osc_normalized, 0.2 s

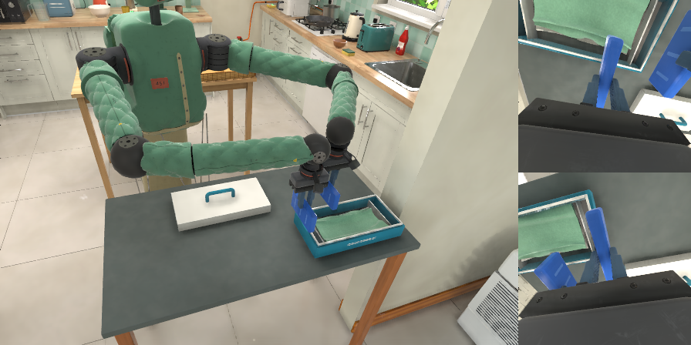R 848 180 162, -1 0 -100, -20 -98 0, 21. L 808 313 164, 0 -1 -100, -20 -98 1, 21. Base. Camera 1418 -381 876, -66 44 -61, 52 85 4

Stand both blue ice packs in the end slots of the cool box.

[0.097, 0.147, -0.068, -0.002, 0.002, -0.021, 1.00, 0.164, 0.247, 0.001, 0.000, 0.000, 0.000, 1.00, 0.000, 0.000, 0.000]
